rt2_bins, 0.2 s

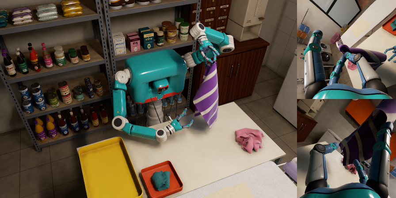R 455 45 176, -16 96 23, 98 17 -2, 55, tips 0 -34 123, 92 0 112, 0 34 123, -97 0 108. L 455 160 570, 87 -1 -49, -1 -100 0, 0, tips 0 2 123, 75 0 122, 0 -6 123, -75 0 122. Base. Camera 1437 -592 1307, -72 27 -64, 37 93 -2

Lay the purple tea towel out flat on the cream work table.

0 125 142 127 127 127 130 143 128 128 128 128 128 128 128 128 128 128 128 128 128 128 128 128 128 128 254 128 128 128 128 128 128 128 128 128 128 128 128 128 128 128
